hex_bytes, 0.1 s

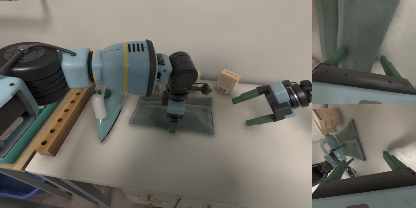R 293 396 313, -74 66 12, 64 74 -21, 108. L 64 437 325, 1 100 5, -15 5 -99, 102. Base. Head 9 49. Camera 1283, 0 75 66, 100 0 0

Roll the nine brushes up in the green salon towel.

800800800800800800048800800800800800800120800800800800800
